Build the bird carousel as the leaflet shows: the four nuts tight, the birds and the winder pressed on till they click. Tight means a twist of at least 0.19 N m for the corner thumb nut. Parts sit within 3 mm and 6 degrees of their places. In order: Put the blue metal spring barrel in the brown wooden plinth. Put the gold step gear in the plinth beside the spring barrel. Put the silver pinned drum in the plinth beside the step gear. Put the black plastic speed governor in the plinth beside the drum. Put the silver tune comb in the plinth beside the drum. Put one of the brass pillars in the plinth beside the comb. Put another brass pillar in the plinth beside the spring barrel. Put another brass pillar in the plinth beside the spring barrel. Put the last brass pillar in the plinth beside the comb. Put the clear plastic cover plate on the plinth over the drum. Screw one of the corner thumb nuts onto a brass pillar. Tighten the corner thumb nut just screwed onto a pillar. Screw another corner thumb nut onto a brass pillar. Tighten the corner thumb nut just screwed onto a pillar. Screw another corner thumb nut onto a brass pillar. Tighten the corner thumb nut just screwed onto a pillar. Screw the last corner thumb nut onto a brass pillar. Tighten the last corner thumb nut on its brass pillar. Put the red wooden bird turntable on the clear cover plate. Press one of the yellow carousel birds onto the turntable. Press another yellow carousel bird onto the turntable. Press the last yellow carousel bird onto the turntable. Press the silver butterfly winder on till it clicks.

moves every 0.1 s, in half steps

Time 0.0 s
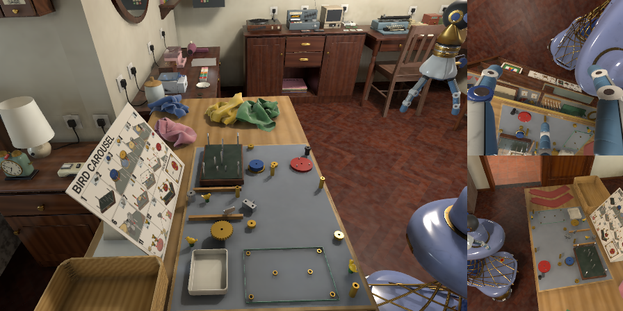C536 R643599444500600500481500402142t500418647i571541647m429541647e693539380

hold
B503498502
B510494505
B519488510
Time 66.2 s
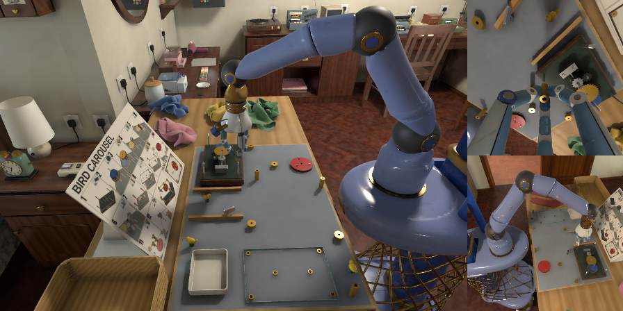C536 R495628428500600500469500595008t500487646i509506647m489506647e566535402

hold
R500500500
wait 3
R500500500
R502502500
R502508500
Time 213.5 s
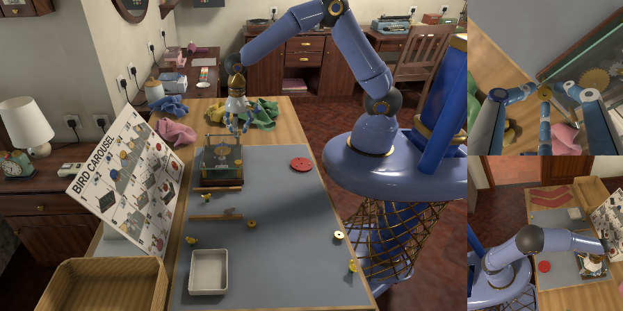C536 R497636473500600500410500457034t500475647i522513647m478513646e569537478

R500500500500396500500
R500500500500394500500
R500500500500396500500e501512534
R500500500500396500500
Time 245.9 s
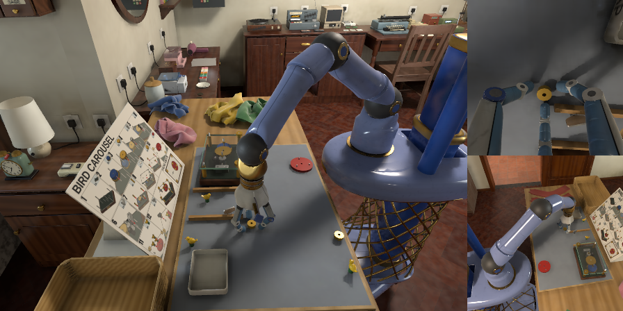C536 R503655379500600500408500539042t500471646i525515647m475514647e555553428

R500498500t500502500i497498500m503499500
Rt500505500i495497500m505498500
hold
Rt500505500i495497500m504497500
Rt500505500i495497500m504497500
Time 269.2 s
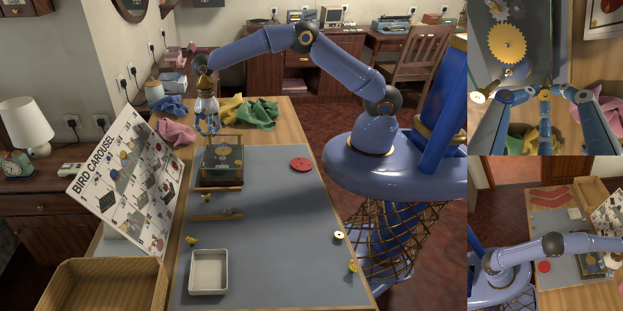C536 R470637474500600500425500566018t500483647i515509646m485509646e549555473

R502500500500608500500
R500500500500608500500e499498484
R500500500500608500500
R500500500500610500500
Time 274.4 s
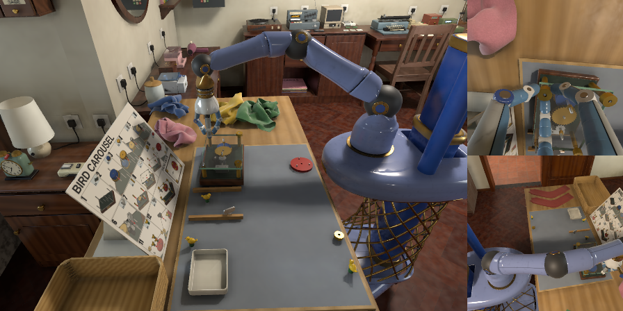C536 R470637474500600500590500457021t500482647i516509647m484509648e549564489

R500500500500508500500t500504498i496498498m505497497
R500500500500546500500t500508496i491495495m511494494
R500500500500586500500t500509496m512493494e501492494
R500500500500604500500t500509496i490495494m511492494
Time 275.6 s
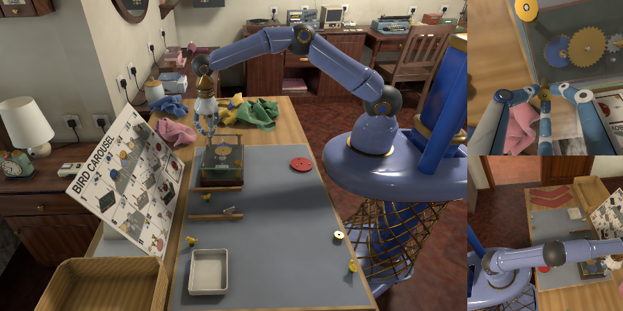C536 R470637474500600500425500434018t500482646i515509646m486509647e549558481

R502498500500610500500
R502498500500608500500
R500498500500610500500
R500498500500610500500
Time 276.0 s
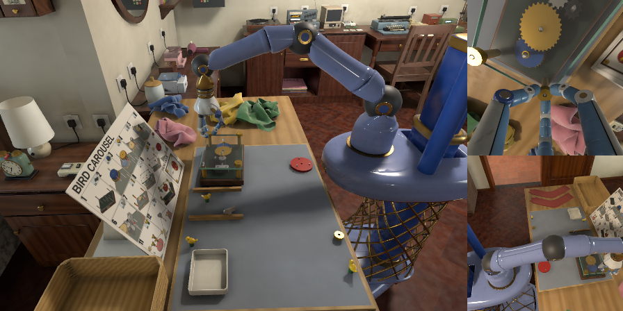C536 R470637474500600500401500511018t500482646i515509646m486509647e549556476

R500498500498608500500
R502498500498608500500e500494488
R502500498500608500500m512489492
R502500498500608500500
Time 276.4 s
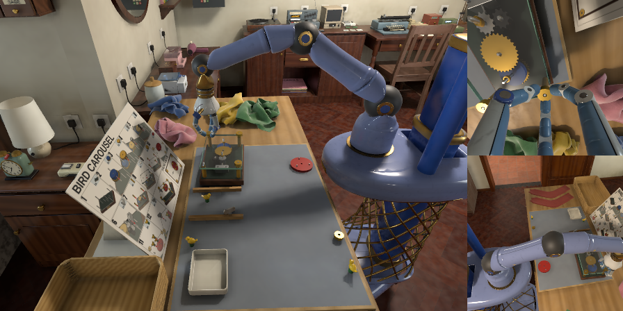C536 R470637474500600500440500580018t500482646i515509646m486509647e549555472

R502500498500608500500
R500498500500608500500
R500498500500608500500
R500498498500610500500
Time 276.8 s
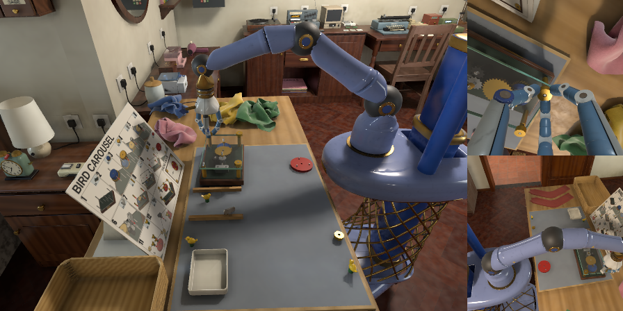C536 R470637474500600500518500598018t500482646i514509646m485509646e549554467

R500498498500608500500e499498484
R500498498500610500500
R500498498500610500500
R500498498502608500500i488491493m512488492
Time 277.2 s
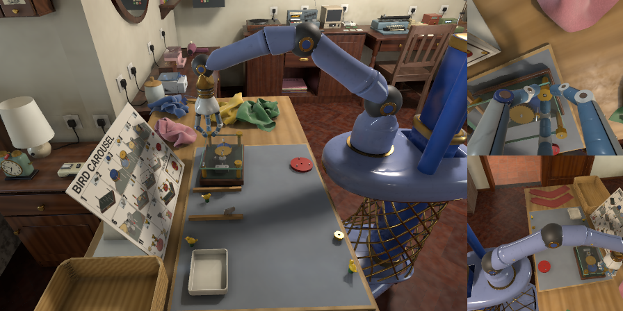C536 R470637474500600499585500553018t500483646i514509646m485509646e548554463

R500498498502600500500
R500498498500564500500
hold
hold
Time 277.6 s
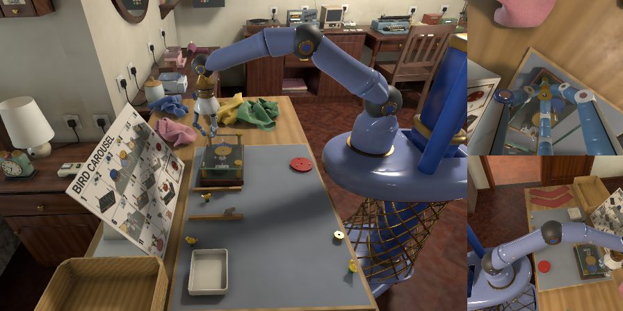C536 R470637474500600500600500507018t500482646i515509646m486509646e548554460

hold
Rt500506498i494496497m506494497
Rt500499500i499500500m501500500
Ri501500500m499500500
Rt500498500i501501500m498500500
Ri501501499m498500499
Rt500497499i502501499m497501499
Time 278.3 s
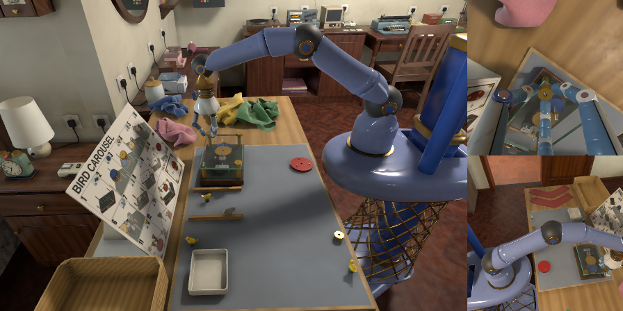C536 R470637474500600500600500508023t500480647i517510647m484510647e548554460

Rt500495500i505502500m495503500
R500500502
hold
Ri501501500
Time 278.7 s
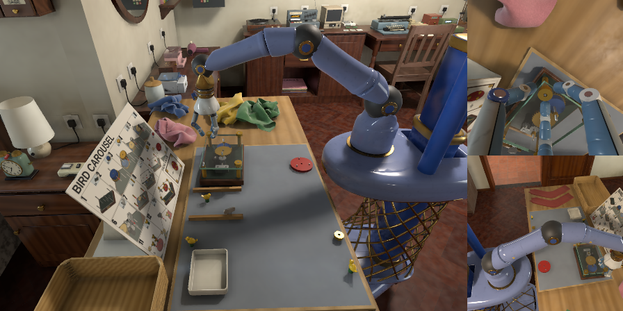C536 R470637474500600500600500508033t500476647i521512647m479512647e548554460

R500500500500476500500
R500500500500432500500
R500498500500402500500
R500498500500392500500
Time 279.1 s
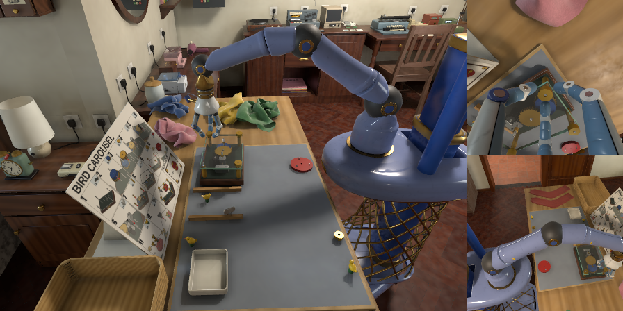C536 R470637474500600500587500550033t500475647i521513646m479513647e548554462

R500500500500392500500e504498528
R500500502500392500500
R500498502500392500500
R500498500500392500500
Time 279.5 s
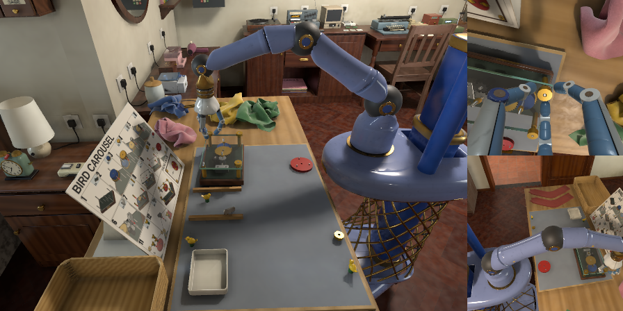C536 R470637474500600500523500597033t500475647i521513646m479513647e548554467

R500500500500392500500
R500500502500390500500
R500500500498392500500
R502500500500392500500
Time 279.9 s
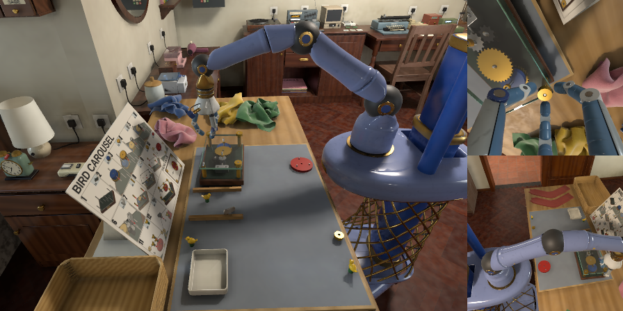C536 R470637474500600500445500583033t500475647i521513646m479513647e549554471

R502500500500392500500
R500500498500392500500
R500500500500390500500e500510528
R500500500500394498500
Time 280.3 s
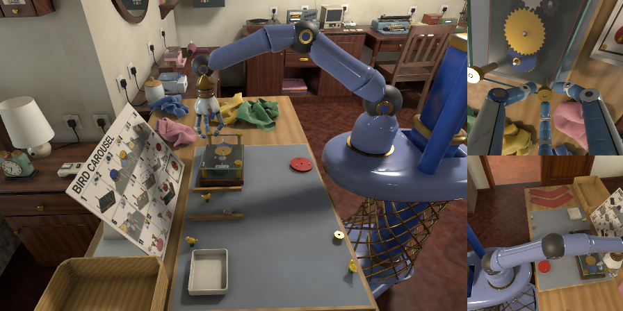C536 R470637474499600500401499515033t500475647i521513646m479513647e550555476

R500500500500394498500
R500500498500392500500
R500500500500392500500
R500500500500390500500
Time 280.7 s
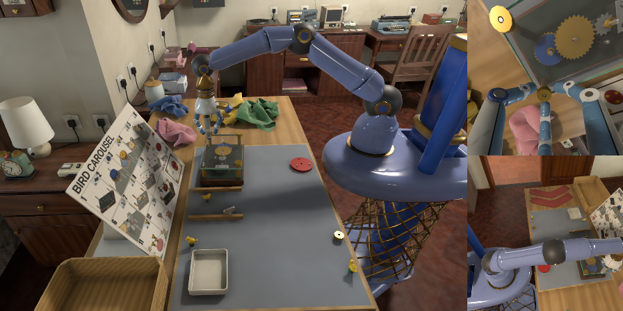C536 R470637474500600500421500438033t500475647i521513646m479513647e549558480

R500500500500392500500
R500500500500392500500
R500500500500390500500
R500500500500390500500e500514522
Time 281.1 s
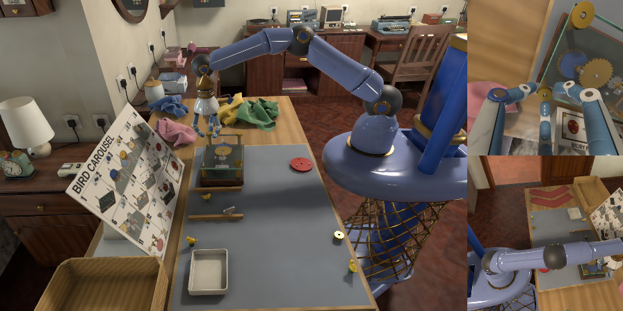C536 R470637473500600500491500400033t500475647i521513646m479513647e549560484

R500500500500390500500
R500500500500392500500
R500498500500392500500
R502500500500392500500
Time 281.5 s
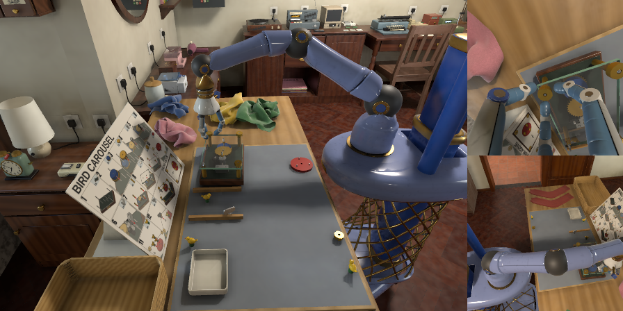C536 R470637473500600500568500426033t500475647i521513646m479513647e549563488

R500500500500418500500
R500500500500462502500
hold
hold
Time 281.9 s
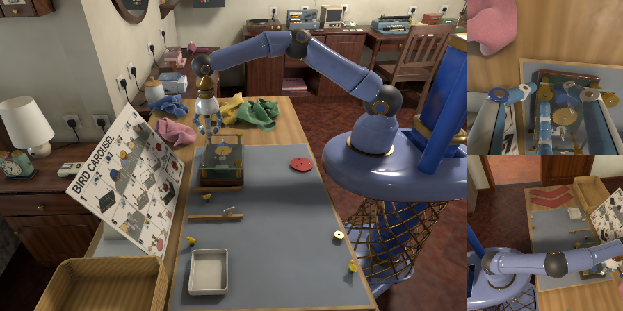C536 R470637474499600500590501457033t500475647i521513646m479513647e549563489

Rt500505500i496497500m505497500
hold
Rt500505500
Rt500505500i496498500m505497500
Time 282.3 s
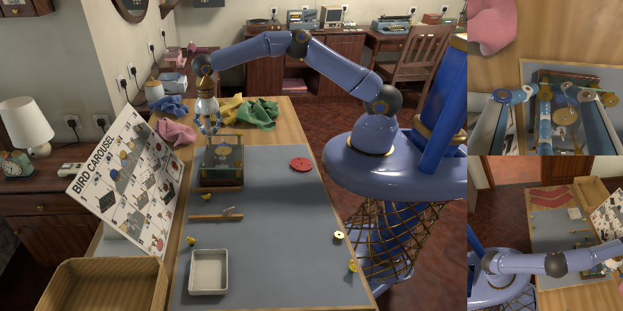C536 R470637474499600500590501456024t500480647i518510646m483510647e549563489

Rt500505500i496498500
Rt500501500i499500500m501499500
Rt500509495i489494494m511493493
Rt500516491i481489488m519488487
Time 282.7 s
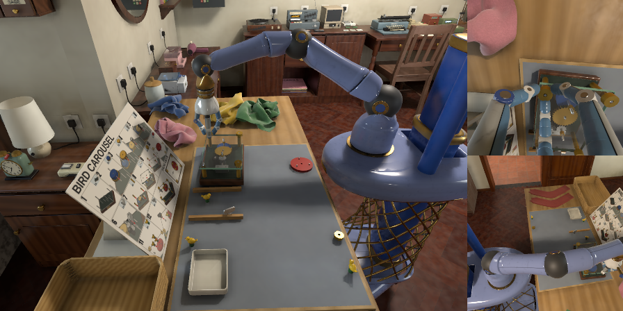C536 R470637474499600500590501456019t500482646i516509646m486509646e549563489

Ri481489488m520489487
Rt500516492i481489488m520489488
Rt500517491i479489487m522487486
Rt500518490i478488486m522486485
hold
hold
R500496498i477489486m523486484
R502494498
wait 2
R502494498500544500500e500500498
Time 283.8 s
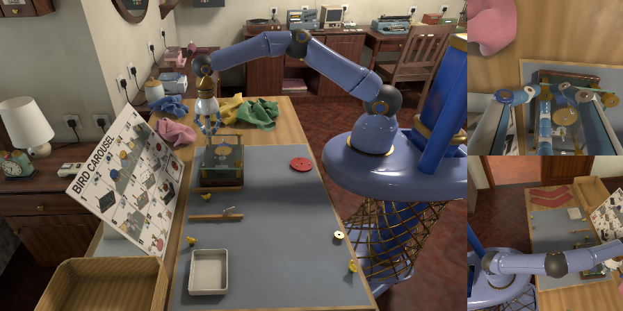C536 R470637474499600500588501453018t500483646i516508645m486509646e549563489

R502494500500590500500
R502494500500608500500
R502494498500608500500
R502494498498608500500
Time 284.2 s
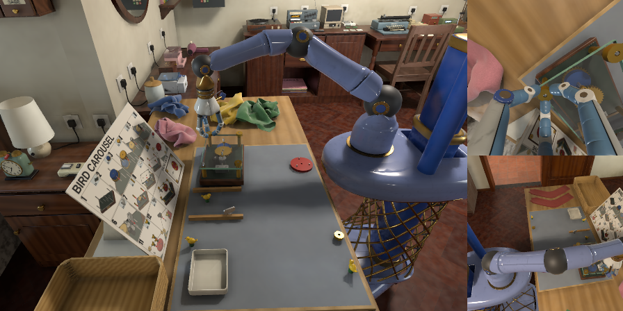C536 R470637474500600500527500404018t500483646i515508645m486508646e550561486

R502494498498608500500
R502494498500608500500
R502494498500608500500
R502494498500608500500e500492486
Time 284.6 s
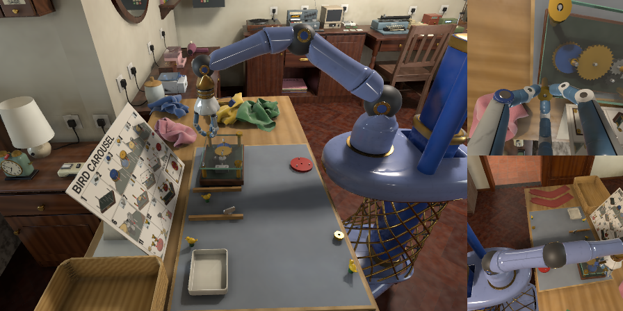C536 R470637474499600500448500414018t500483646i515508645m486508646e550558482

R502494498500610500500
R502494498500608500500
R502494498498608500500
R502494500498608500500i478491486
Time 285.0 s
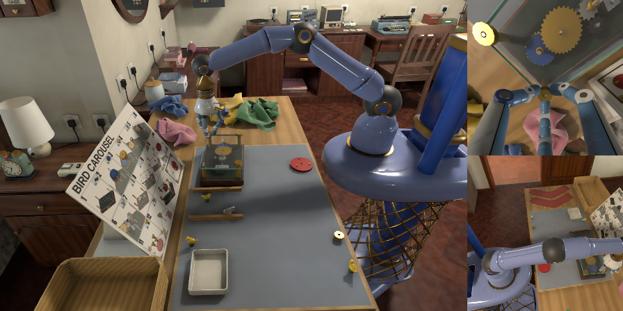C536 R470637474500600500402500479017t500483646i515508645m485508646e550557479

R502494500500608500500
R500494500500608500500
R500494500500606500500
R500494500500586500500
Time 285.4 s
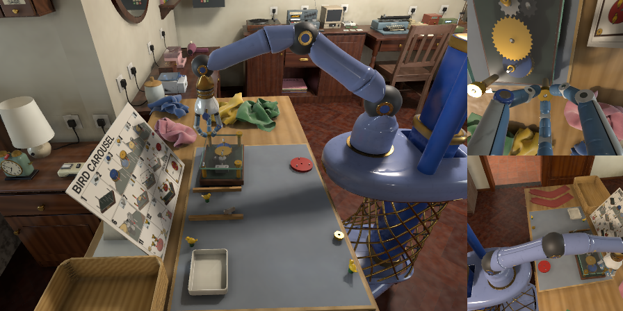C536 R470637474500600500416500555018t500483646i515508645m485509646e549555474

R500494500500566500500t500518490i477490486m524485483
R502494500500554502500
R502494500500552502500e502494498
R502494500500552500500
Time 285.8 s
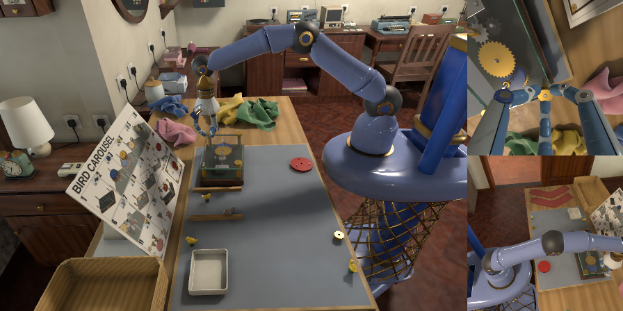C536 R470637474500600500446500584018t500484646i515508645m486509646e549554472

R502494500500552500500
R502494500500552500500
R502494500500552500500
R502494500500552500500
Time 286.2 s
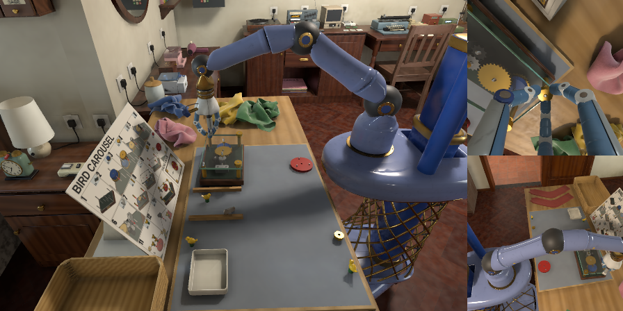C536 R470637474500600500483500599017t500484645i516508646m486510646e549554470

R502494500500550500500
R502494500500530500500
R502494500500510500500t500517491i475493485m522482483
hold
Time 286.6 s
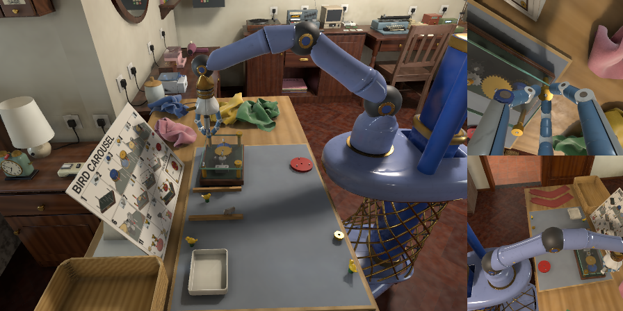C536 R470637474500600500501500600018t500484645i516507646m487510646e549554468

hold
R500494500500512500500
R502494500500524500500
R502494500500526502500i474494485m521482483
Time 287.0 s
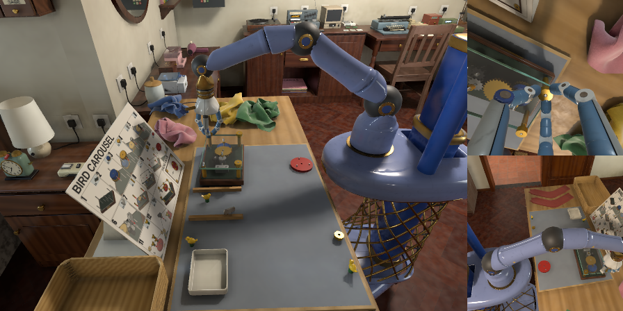C536 R470637474500600500512500599018t500484645i516507646m487510646e549554468

R502494500500526502500
R502494500500528500500
R502494500500528498500
R502496498500526500500
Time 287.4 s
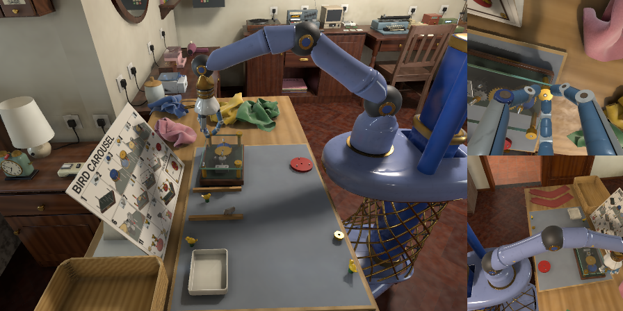C536 R470637474500600500532500595017t500484646i513511645m488510646e549554467

R502496498500526500500i475491485m520480484
R502496500500528500500t500518490i477488485
R500496500500526500500
R500496498500516500500i478487486
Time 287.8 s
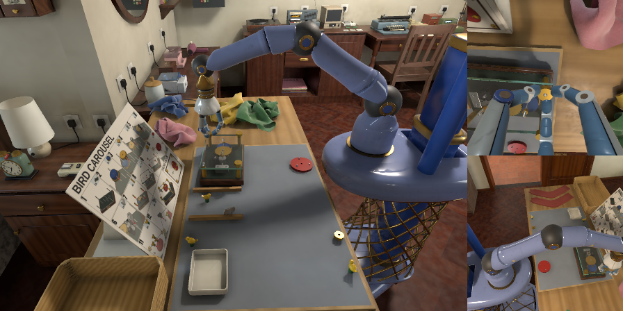C536 R470637474500600500548500588017t500483646i513511645m488510646e549554466

hold
hold
R500496500500512500500
R500496500500524500500i478487486m518479484
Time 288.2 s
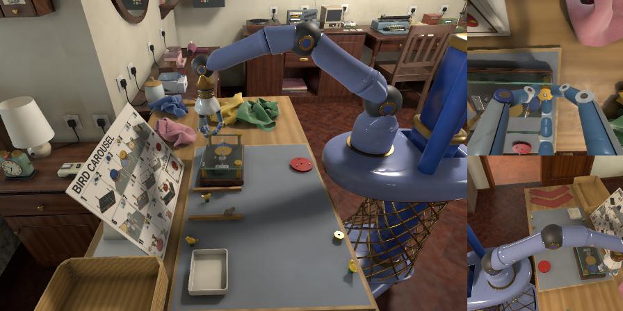C536 R470637474500600500554500584017t500483646i514510645m488510645e549554465

R500496498500528500500
R500496498500528500500
R500496500500528500500
R500496500500528500500
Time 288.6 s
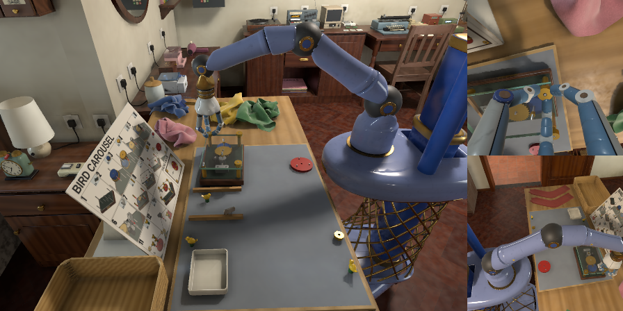C536 R471637474500600500570500571017t500483646i515509645m489510645e548554464

R498496498500528500500m517478484
R498496498500526500500
R498496498500518500500m516476484
hold
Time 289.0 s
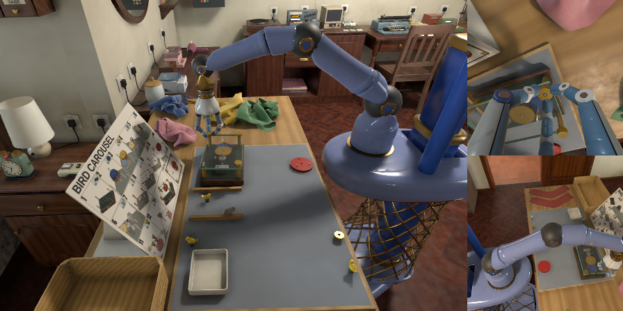C536 R471637474500600500580500560017t500483646i515508645m489511645e548554463

hold
R498496500500512502500
R500496500500522502500i477490486m515475484
R500496500500526500500
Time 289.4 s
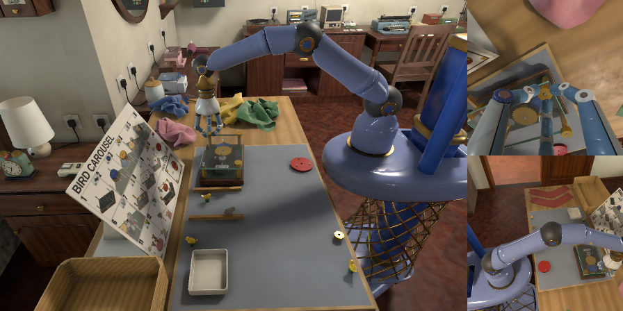C536 R471637474499600500585501552017t500482646i515508645m490511645e549553462

R498496500500524498500
R498496500500516500500t500520489m514474483
hold
hold
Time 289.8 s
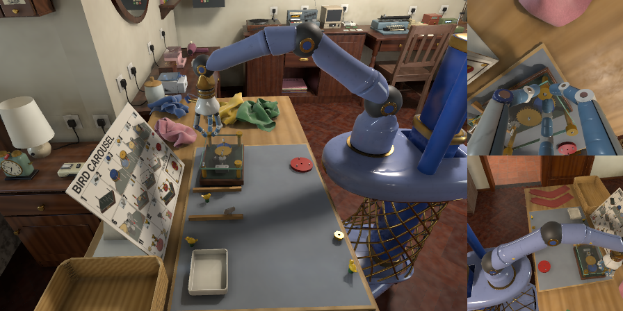C536 R471637474500600500590500544018t500482646i516508645m490511645e548554462

Rt500516492i482493490m514480487
Rt500505498i493498497m505494497
Rt500499500i501500500m499500500
Ri501500500m498500500
Rt500498500i501501500
R500500500t500498500i501501500m498499500
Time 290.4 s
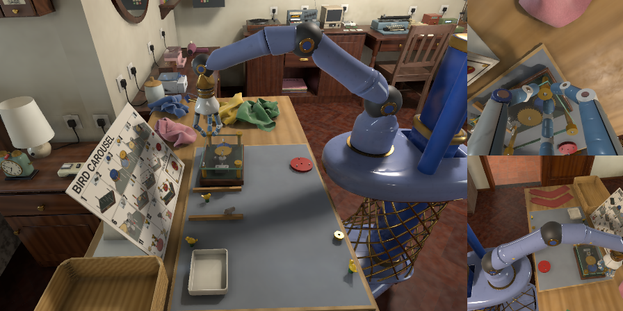C536 R470637474500600500590501544023t500480646i518509646m487513646e548554462

Rt500495500i504503500m494501500
Rt500495500i504503500m491501500
Rm491500500
Rm495499500
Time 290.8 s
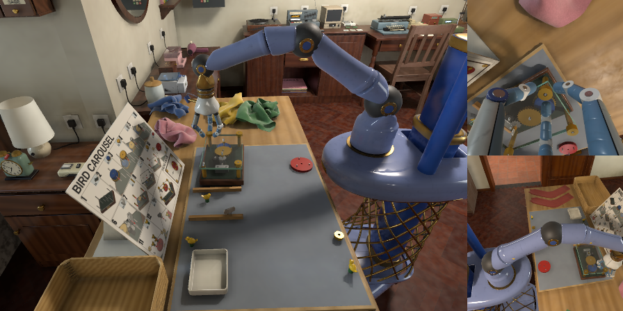C536 R470637474500600500590501544034t500475646i521512646m479514646e548554462

R500496500
R500480500
R504464497500496500500e509488507
R512468486500472500500i500501500
